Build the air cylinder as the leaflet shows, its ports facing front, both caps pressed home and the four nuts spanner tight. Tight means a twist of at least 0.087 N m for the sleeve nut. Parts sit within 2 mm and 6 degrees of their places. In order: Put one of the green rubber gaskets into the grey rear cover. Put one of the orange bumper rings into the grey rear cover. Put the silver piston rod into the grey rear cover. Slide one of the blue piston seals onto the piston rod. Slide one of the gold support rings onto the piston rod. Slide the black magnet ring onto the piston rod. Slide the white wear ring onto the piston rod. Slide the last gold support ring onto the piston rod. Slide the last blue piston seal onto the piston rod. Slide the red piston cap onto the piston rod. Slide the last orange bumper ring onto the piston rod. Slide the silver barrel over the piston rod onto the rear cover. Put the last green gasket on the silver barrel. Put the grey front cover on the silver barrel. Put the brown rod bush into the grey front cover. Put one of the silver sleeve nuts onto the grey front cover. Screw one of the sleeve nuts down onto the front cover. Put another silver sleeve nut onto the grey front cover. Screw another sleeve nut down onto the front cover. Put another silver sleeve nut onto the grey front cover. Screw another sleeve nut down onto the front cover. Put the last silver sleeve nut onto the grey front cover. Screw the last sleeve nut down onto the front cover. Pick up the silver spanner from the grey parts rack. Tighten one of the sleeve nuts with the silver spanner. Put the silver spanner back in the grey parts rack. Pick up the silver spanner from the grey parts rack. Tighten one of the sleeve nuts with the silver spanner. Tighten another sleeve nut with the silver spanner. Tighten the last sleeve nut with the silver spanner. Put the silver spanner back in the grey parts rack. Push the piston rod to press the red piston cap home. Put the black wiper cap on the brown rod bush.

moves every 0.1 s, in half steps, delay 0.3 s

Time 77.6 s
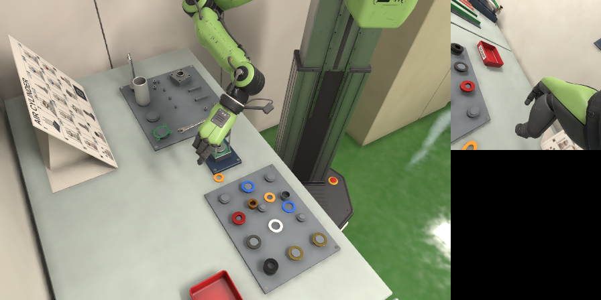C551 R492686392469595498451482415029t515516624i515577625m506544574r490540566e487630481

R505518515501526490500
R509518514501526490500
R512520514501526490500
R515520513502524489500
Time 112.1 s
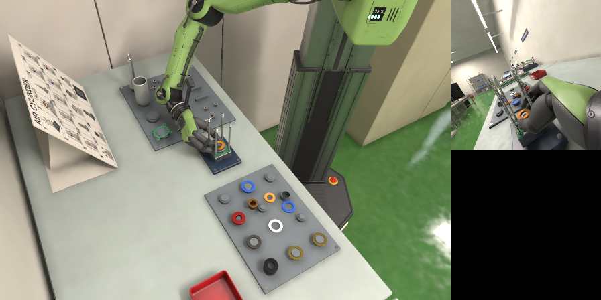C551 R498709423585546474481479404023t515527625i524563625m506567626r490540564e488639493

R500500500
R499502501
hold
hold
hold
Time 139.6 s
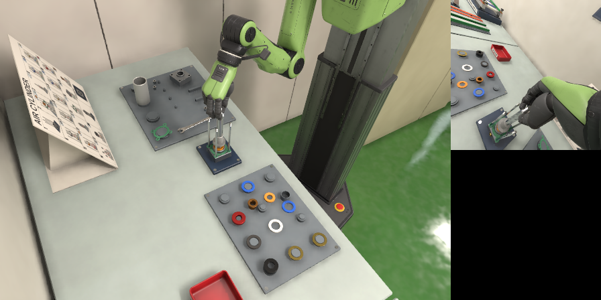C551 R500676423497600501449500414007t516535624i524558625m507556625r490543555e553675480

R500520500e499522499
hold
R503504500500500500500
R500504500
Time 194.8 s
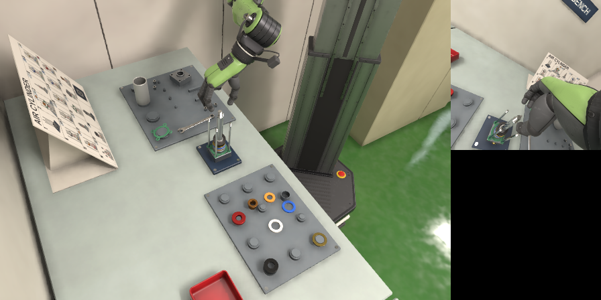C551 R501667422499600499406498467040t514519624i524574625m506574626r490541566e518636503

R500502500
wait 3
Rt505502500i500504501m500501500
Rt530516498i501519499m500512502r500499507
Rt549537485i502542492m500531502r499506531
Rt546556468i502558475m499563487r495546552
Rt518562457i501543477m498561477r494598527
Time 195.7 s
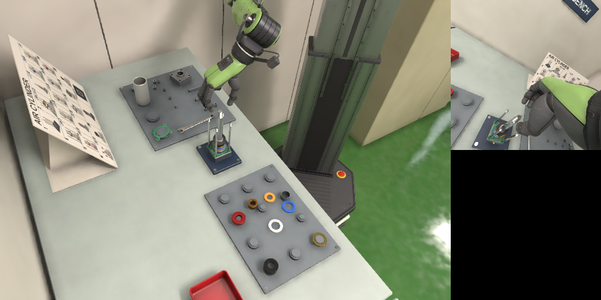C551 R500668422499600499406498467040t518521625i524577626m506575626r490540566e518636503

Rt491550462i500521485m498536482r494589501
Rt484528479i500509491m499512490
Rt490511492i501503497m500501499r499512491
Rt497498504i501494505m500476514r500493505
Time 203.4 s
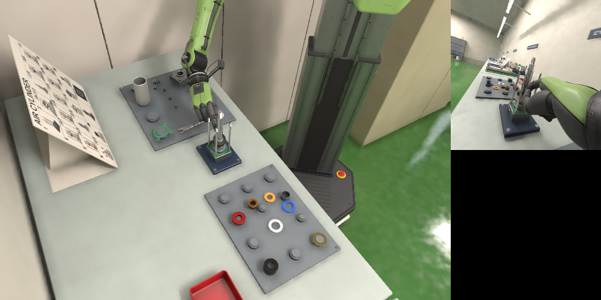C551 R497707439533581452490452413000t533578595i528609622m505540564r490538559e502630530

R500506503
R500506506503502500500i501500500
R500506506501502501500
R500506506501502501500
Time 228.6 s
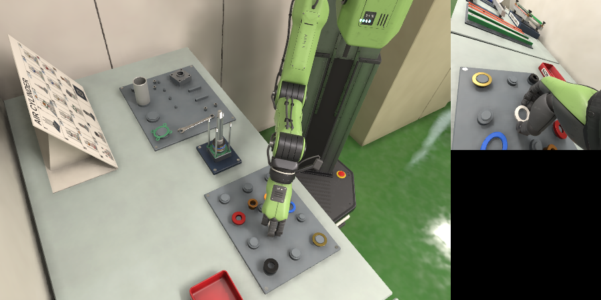C551 R539718360500600500474500404033t515522624i524569626m506570625r490540566e555689454

Rt500503499i500497499m500498499
Ri500498500r500500498
hold
Rr500500499
Rm500499500
R500496500
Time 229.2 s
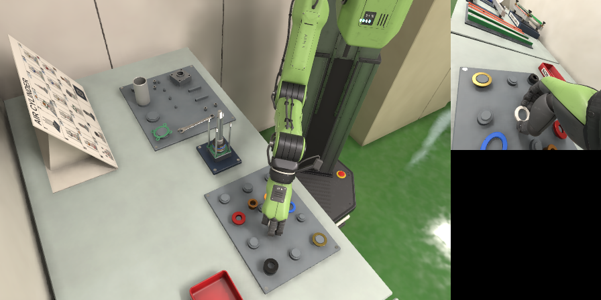C551 R539718360500600500474500404031t515523624i524568625m506569625r490540563e555689454

R500486500e500490500
R500474500t501502500m500499500e500476500
R500462500e500462500
R500454500e500456500
R500444500t500499501i500501500r500500503e500454497
R500450500t500501500i499500500r500500502e500456497
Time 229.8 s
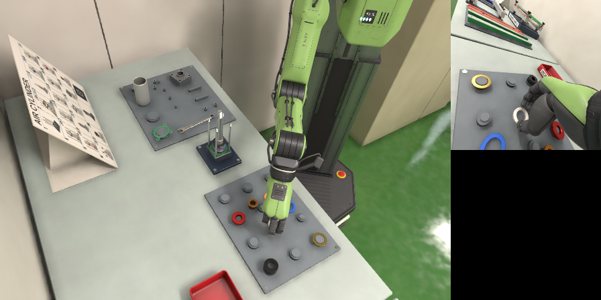C551 R539716360500600500474500404028t515524623i524567625m506568625r490540563e555686454

R500452500i499500500r500500501e499456499
R500456500t499501500i500501500m500501500r500500501e500456500
R500454500e500456500
R500460500e500458500
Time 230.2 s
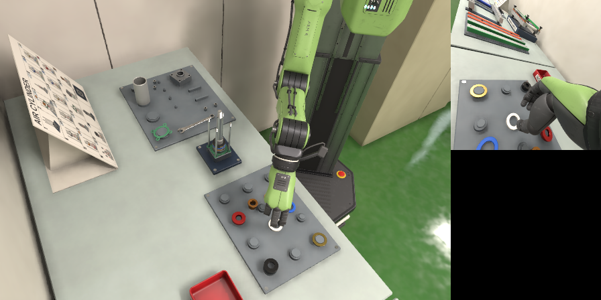C551 R539704360500600500474500404028t516525624i523567625m506568625r490540565e555675454

R500458500r500500501e500458500
R500458500e500458500
R500458500e500458500
R500460500e500458500
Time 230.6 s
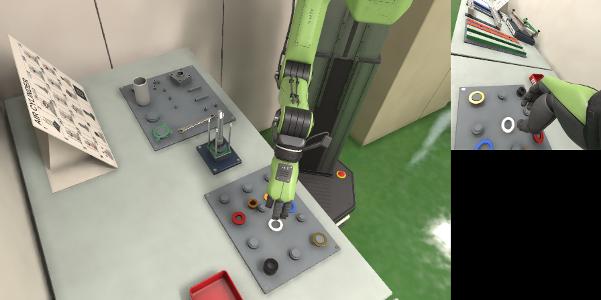C551 R539695361500600500474500404028t515525624i523568625m506568625r490540566e555666454

R500458500e500458500
R500458500e500458500
R500458500e500458500
R500460500e500458500
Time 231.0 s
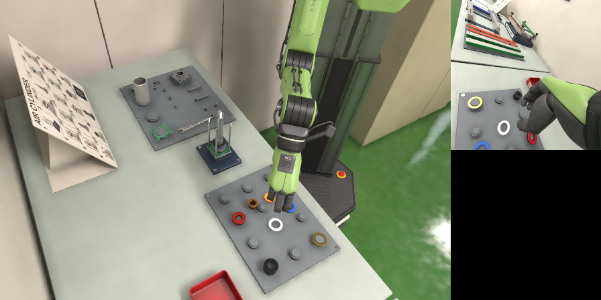C551 R539686360500600500474500404028t515525624i523568625m506568625r490540566e555657454

R500460500e500458500
R500458500e500458500
R500462500e501458501
R500470500e500460503
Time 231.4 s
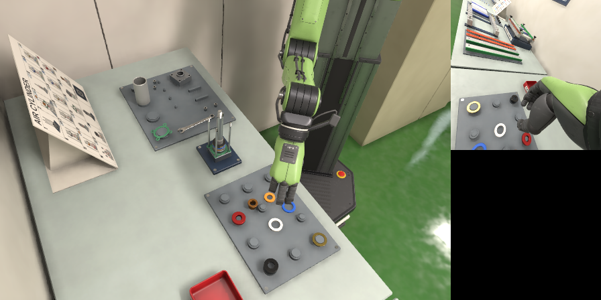C551 R539677360500600500474500404028t515525624i523568625m506568625r490540566e555648454

R500484500e500474503
hold
hold
hold
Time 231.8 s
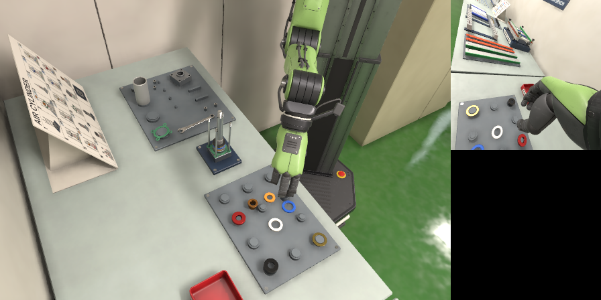C551 R539670360500600500474500404028t515525624i523568625m506568625r490540566e555642454

hold
R503498503496498502500t500497500i500503500m500503500
R503498505493498502500t500491500i500509500m500509500
hold
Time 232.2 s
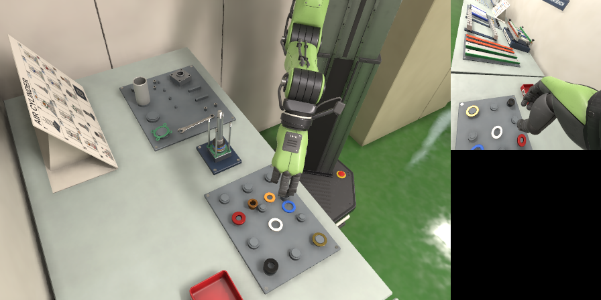C551 R539670360500600500474500404028t515525624i523568625m506568625r490540566e555640454

R500498503
hold
hold
hold
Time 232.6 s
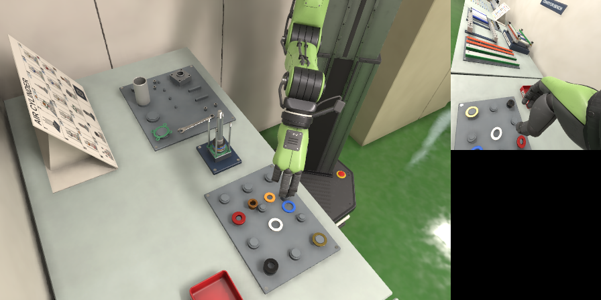C551 R540670361499600497474496403044t515517624i523576625m506577625r490540566e555642456

R500504500e500506500
R500514500e500516500
R500528500e500528500
R500538500e501538501
R500548500e500544503
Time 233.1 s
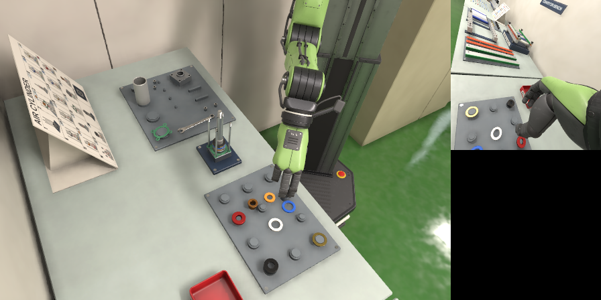C551 R540671361499600497474497403046t515516624i523577625m506577625r490540566e555643456

R500552500e500546503
R500550500e500546503
R500548500e501546501
R500544500e501544501
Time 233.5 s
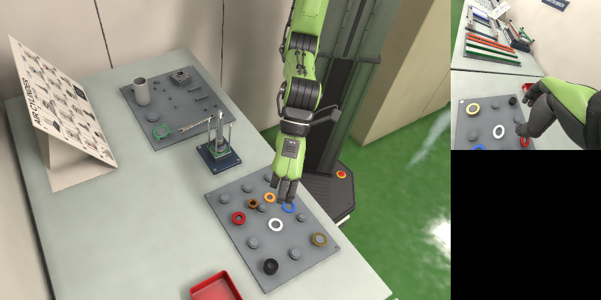C551 R540680361499600497474497403046t515516624i523577625m506577625r490540566e555651456

R500540500e500542500
R501540499e500542500
R501542499e501544501
R501542501e500544500
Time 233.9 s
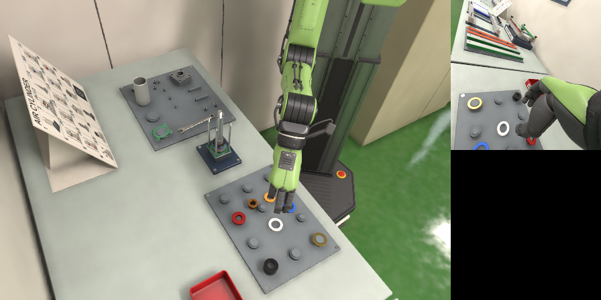C551 R540689361499600497474497403046t515516624i523577625m506577625r490540566e555661456

R500542500e500544500
R500542500e500544500
R500544500e500544500
R500542500e500544500
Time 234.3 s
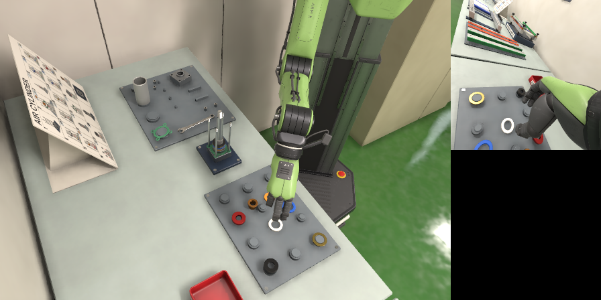C551 R540697361499600497474497403046t515516624i523577625m506577625r490540566e555668456

R500542500e500544500
R500542500e500544500
R500544500e501544501
R500542500e500544500
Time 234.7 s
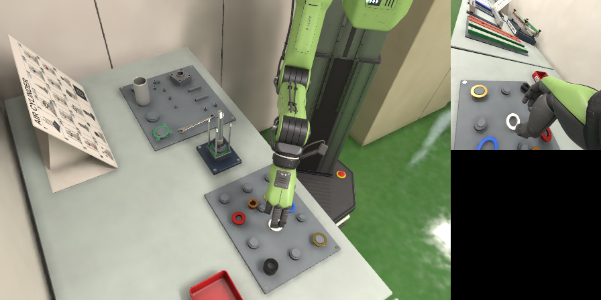C551 R540707361499600497474497403046t515516624i523577625m506577625r490540566e555679456

R500536500e500544500
R500524500e500536497
R500512500e499520499
hold
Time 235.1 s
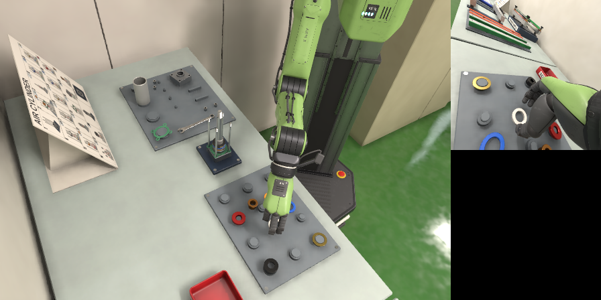C551 R540717361499600497474497403046t515516624i523577625m506577625r490540566e555688456

hold
hold
hold
Rt501505500i500495500m500496500
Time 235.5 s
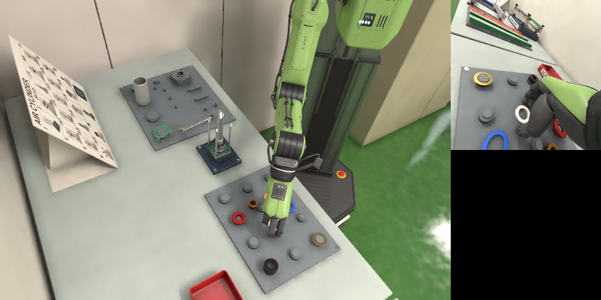C551 R540718361499600497474497403046t515516624i523577625m506577625r490540566e555691456

hold
Ri500495500m500496500
Rt500504500i500495500m500496500
Rt500504500m500496500
Rm500496500
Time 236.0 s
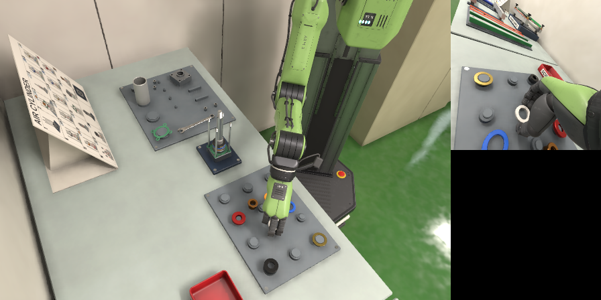C551 R540718361499600497474497403039t515519624i523572625m506574625r490540566e555691456

Rt500504500
Rt500501500m500501500
Rt500505500i500498500m500499500r500500498
Rr500500497
Ri500498500m500498500r500500497
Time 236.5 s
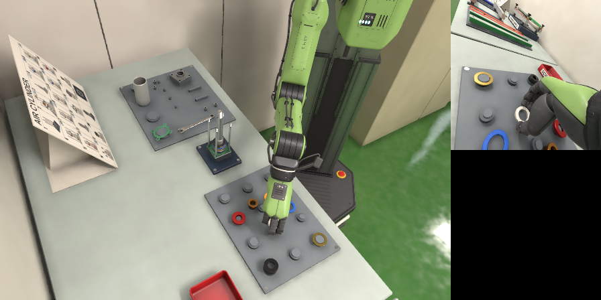C551 R540718361499600497474497403033t515521624i523568625m506570625r490540566e555691456

Rt500505499i500497499m500497499r500500497
Rr500501498
Rt501505499r500501498
Ri500498500m500498500
R500502500
R500494500e500490503
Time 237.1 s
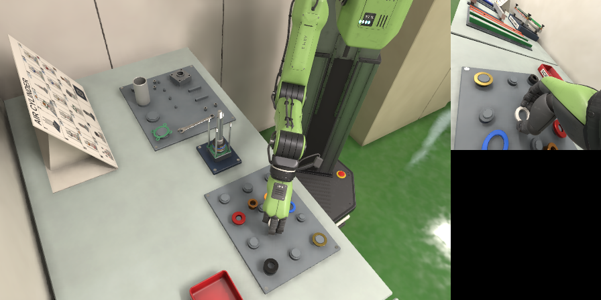C551 R540718361499600497474497403030t515522624i524566625m506568625r490541561e555691456

R500482500e500478503
R500472500e501470501
R500478500t499499500i500504500m500502500r500499505e500478500
hold
hold
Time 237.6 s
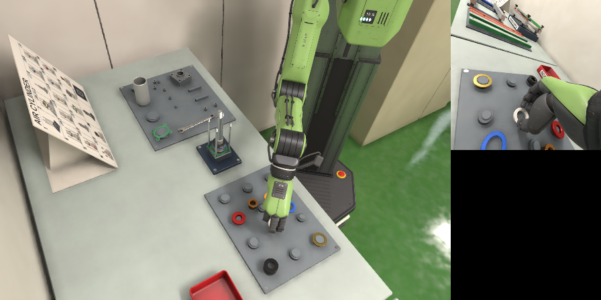C551 R540716361499600497474497403024t516526624i524565625m506566625r490541561e555689456

hold
hold
hold
Rt500499501i500501501
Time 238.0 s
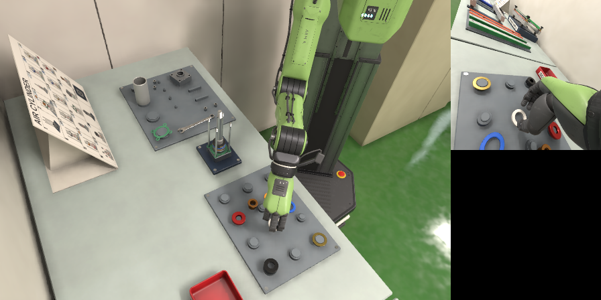C551 R540714361499600497474497403028t515525624i524569625m506568625r490540566e555686456

Rt500492502i499507502m499492495
Rt500484502i497521502m499482480
Rt501473500i495527500m500476462
Rt500472498i495527497m501485460
Rt500480497i494516496m501494476
Rt500490498m501500488
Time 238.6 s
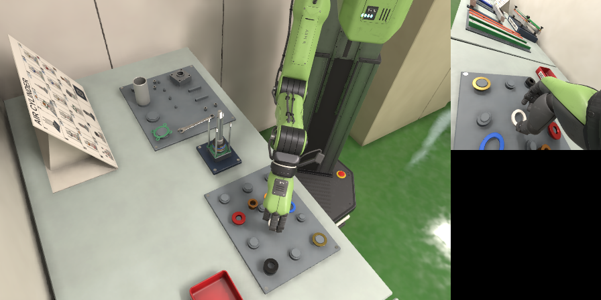C551 R540714361499600497474497403036t515517626i523578627m505558617r490540566e555686456

Rt500496499i498502499
hold
Rt500509501i500494500
Rt500511502i500488501
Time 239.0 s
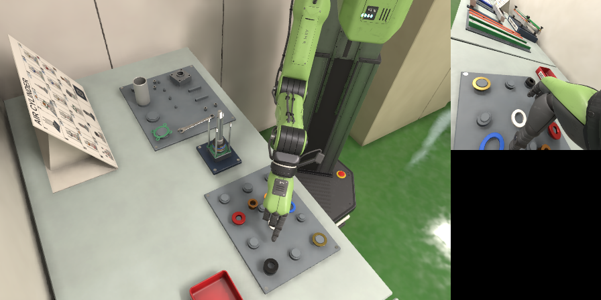C551 R540714361499600497474497403069t515489623i515602625m506543576r490540566e555686456

Rt500512501i500488499
Rt500510497i500488490
Rt500510492i501487483
Rt500511486i501491485
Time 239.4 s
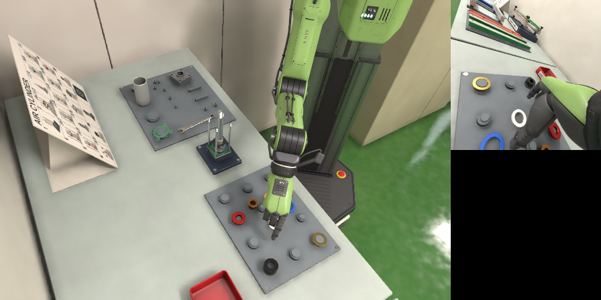C551 R540714361499600497474497403059t515496625i515595626m507544575r490540566e555686456

Rt501509485i500498492
Rt500504491i500500498
Rt499501498i500499499m500500499
Rt499502500i500497499m500500497r500500498
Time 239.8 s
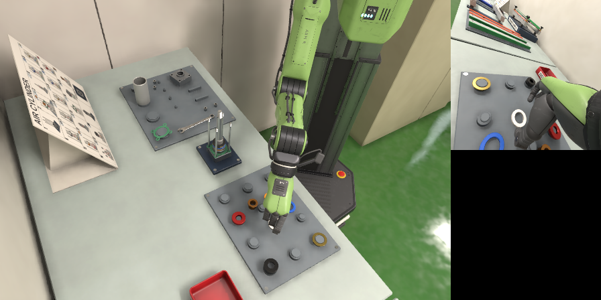C551 R540714361499600497474497403033t516512614i516578609m507544575r490540566e555686456

Rt500501499i500499500m499500500r500500501
Rt501501498i500501500m500500501r500500501
hold
Ri500501500
hold
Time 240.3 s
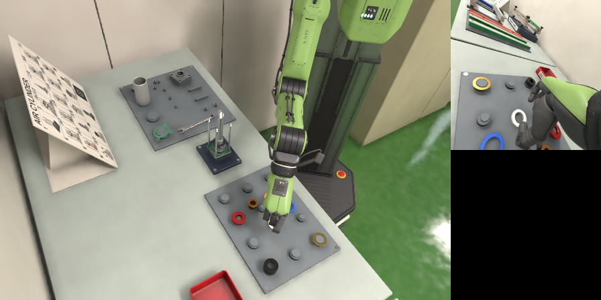C551 R540714361499600497474497403030t516516607i516577607m506543574r490540566e555686456

hold
R497500503503500500500
R496500504506502500500
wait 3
R500502500
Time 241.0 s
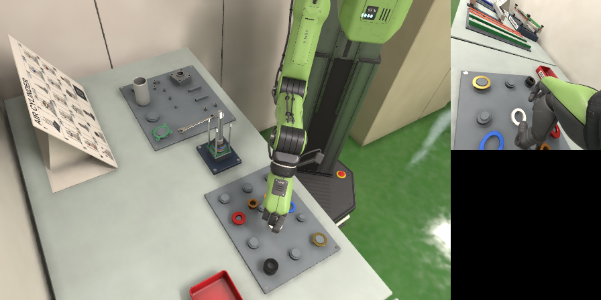C551 R539714362499600499474499404030t516516607i516578607m507544574r490540566e555685455

R500514500e500512497
R500530500e500528497
R500540500e501540499
R500540500500500500500e501542499
R501530501e500534497
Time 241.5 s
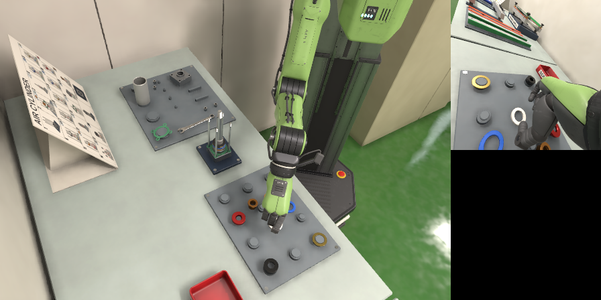C551 R539716362499600499474499404030t516516607i516578607m507544574r490540566e555688455

R503514500e500518497
R501502499
hold
hold
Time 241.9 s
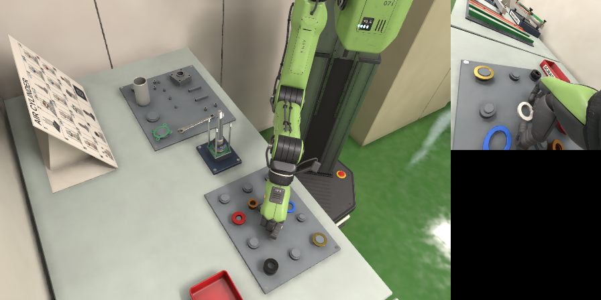C551 R539723362499600499474499404030t516516607i516578607m507544574r490540566e555694455

hold
Rt500505499i500495500
hold
R500502500t501505500i501495501
Rt501503500i501495500
Ri501495500
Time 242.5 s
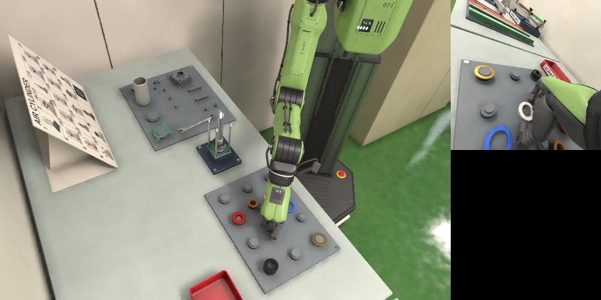C551 R539723362500600499474499404028t516517607i516577607m507544574r490540566e555695455

Rt500501500i500498500
Rt500499500m500500499r500500499
Rt500501499i500497499m500500497r500500497
Rt500502499
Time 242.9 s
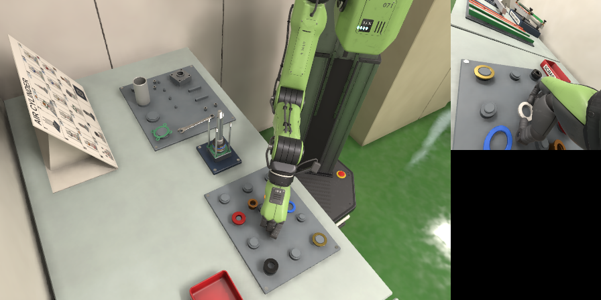C551 R539723362500600499474499404021t517521606i517570608m507544574r490540566e555695455

Rt500504499i501496499m500500497r500500497
Rm500500497r500500497
R500496500m500500497
R500484500m500500497r500500497e500482500
R500470500i500495499m500500497e500468500
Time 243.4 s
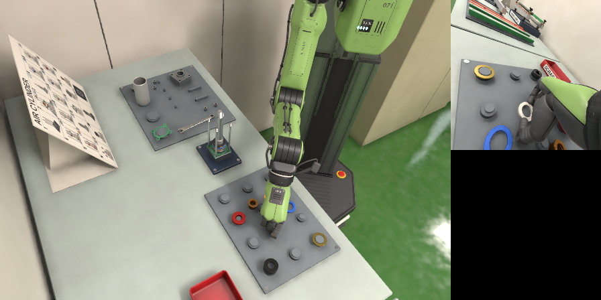C551 R539723362500600499474499404020t517522606i517570607m507544571r490540562e555695455

R500466500500500500500e500462500
R501478501m500500497r500501498e500476500
hold
hold
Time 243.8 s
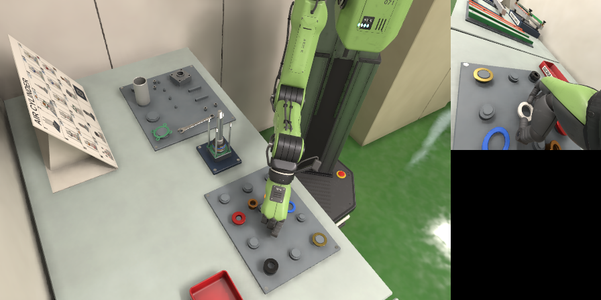C551 R539719362500600499474499404020t517522606i517570608m507544567r490540559e555690455

hold
hold
hold
R500494500
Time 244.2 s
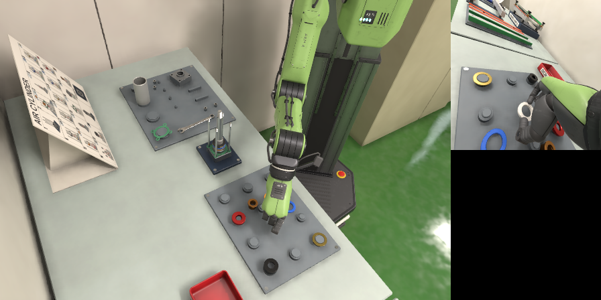C551 R539717362500600500474500404020t517522607i517570608m507544564r490541557e555689455

R500486500e500484500
R499472499e500470500
R500462500e500460500
R500454500e499458499
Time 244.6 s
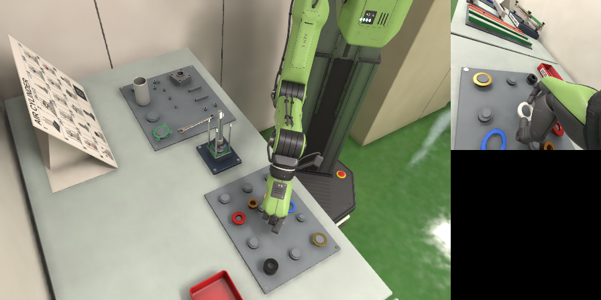C551 R539716362500600500474500404020t517522607i517570608m507544564r490541557e555688455

R500446500e500456497
R500450500e500456497
R500454500e500456500
R500458500e500456500
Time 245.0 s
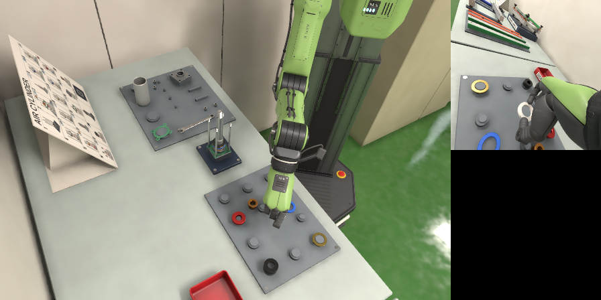C551 R539706362500600500474499404020t517522607i517570608m507544564r490541557e554679455

R500456500e500456500
R500458500e500458500
R500458500e500458500
R500458500e500458500
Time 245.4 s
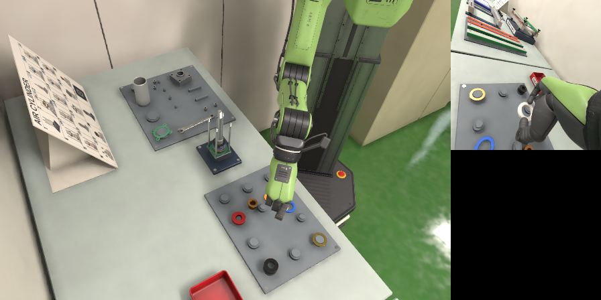C551 R539697362500600500474499404020t517522607i517570608m507544564r490541557e554670455

R500458500e500458500
R501458501e500458500
R501460501e500458500
R500458500e500458500
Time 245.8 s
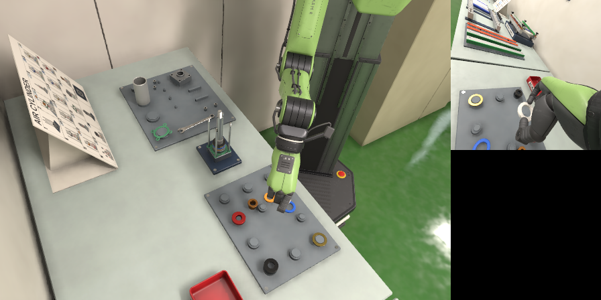C551 R539688362500600500474499404020t517522607i517570608m507544564r490541557e554661455

R500460500e500458500
R500458500e500458500
R500458500e500458500
R500458500e500458500
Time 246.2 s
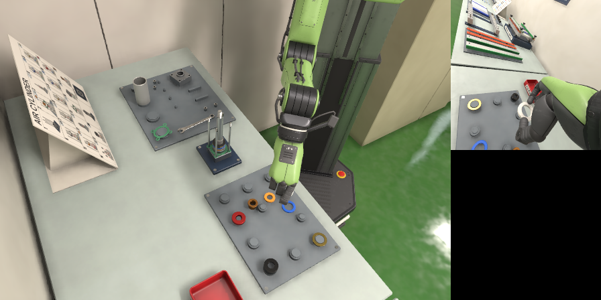C551 R539679362500600500474499404020t517522607i517570608m507544564r490541557e554652455

R500466500e501458501
R500478500e500466503
hold
hold
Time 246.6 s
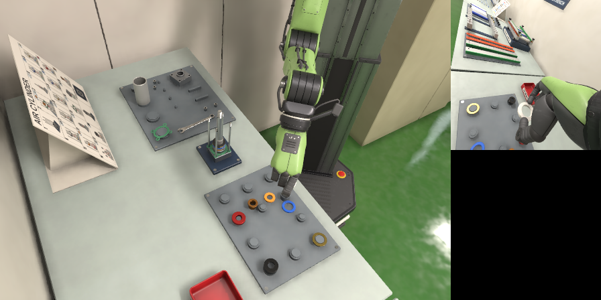C551 R539671362500600500474499404020t517522607i517570608m507544564r490541557e554643455

hold
hold
hold
R496496510499504499500
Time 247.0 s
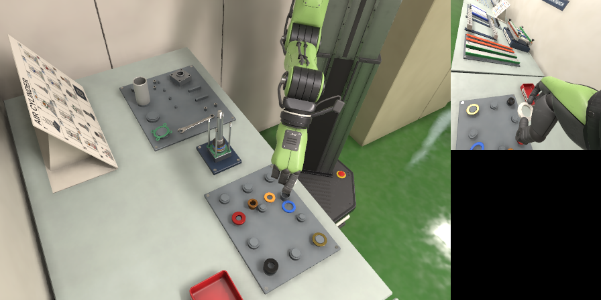C551 R539670362500600500474500404020t517522607i517570608m507544564r490541557e555641455

R488496522497510497500
R475498540494518497500
R463498553493522496500
R458498565494526497500
R454498569497526497500
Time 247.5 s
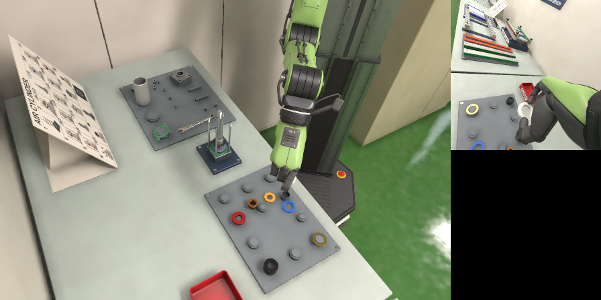C551 R538669364501600498469498405020t517522607i517570608m507544564r490541557e553643460

R453500571499526499500
R451502572500524500500
R451504572501524501500
R454504572501524501500
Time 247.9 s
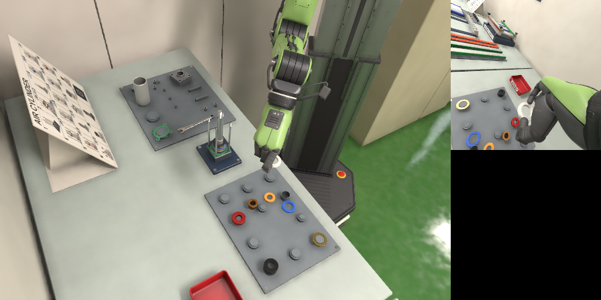C551 R529669378502600494452496412020t517522607i517570608m507544564r490541557e545646473

R454504572500526500500
R453504573500528500500
R453504571500528500500
R454504569500528500500
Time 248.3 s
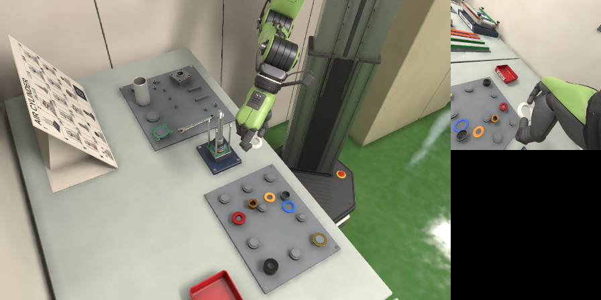C551 R520670391501600494439495421020t517522607i517570608m507544564r490541557e538646484

R454506569501530501500
R455508568503532500500
R461508562501530499500
R468508554500528500500
